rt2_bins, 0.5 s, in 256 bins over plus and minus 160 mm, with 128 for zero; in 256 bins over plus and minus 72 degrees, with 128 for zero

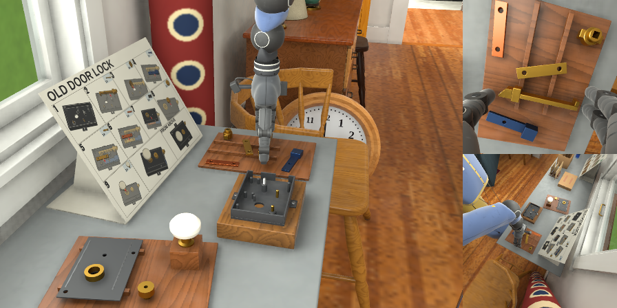R 633 -362 45, -1 -2 -100, -12 -99 2, 140, tips 0 -82 177, 15 81 178, -15 81 178. Base. Camera 760 706 580, -4 -88 -47, -100 4 0

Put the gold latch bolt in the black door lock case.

0 128 128 121 128 128 128 23 128 130 128 128 127 128 128 127 128 128 128 128
